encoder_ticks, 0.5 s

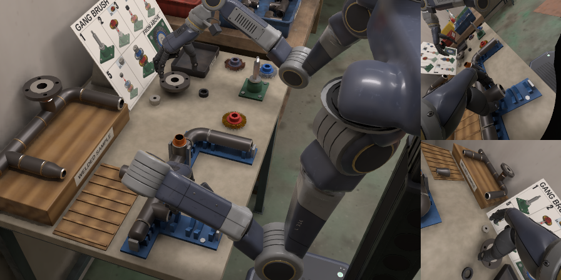R joints 32 38 -24 83 39 -88 -34, 563 -244 129, -1 1 -100, 83 57 0, 86, tips 15 -4 124, 24 97 125, 6 97 125, -10 40 66, -21 39 60. L joints 35 21 -25 100 51 -116 -76, 391 181 92, 0 0 -100, -1 100 0, 32, tips 14 -23 124, 24 -70 125, 7 -71 125, -10 -43 56, -22 -42 51. Torso joints 631. Base. Camera 145 749 880, 21 -69 -69, -95 -32 2
2412,2482,1772,2996,2494,1049,1667,86,15,-4,124,24,97,125,6,97,125,-10,40,66,-21,39,60,2443,2284,1765,3185,2632,732,1179,32,14,-23,124,24,-70,125,7,-71,125,-10,-43,56,-22,-42,51,631,0,0,2048

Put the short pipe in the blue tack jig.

2438,2551,1801,2793,2538,1123,1518,96,15,-12,123,24,105,124,7,106,125,-10,40,65,-21,39,60,2490,2235,1730,3179,2603,756,1125,17,17,-47,117,23,-58,122,6,-60,121,-11,-43,56,-21,-42,51,631,0,0,2048
